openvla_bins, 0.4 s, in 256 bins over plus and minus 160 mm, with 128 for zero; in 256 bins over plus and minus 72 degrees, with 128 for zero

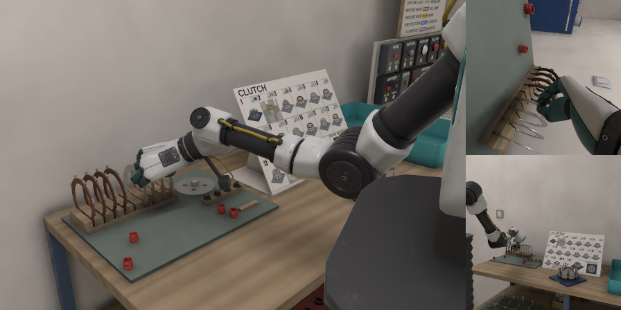R -208 58 975, -56 32 76, -72 26 -64, 0, tips 16 41 124, 23 52 125, 9 52 125, -10 41 58, -22 41 53. Base. Camera 512, -1 -93 -37

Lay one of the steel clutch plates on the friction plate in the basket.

157 106 87 128 128 128 1 128 128 128 128 128 128 128 128 128 128 128 128 128 129 127 128 128 128
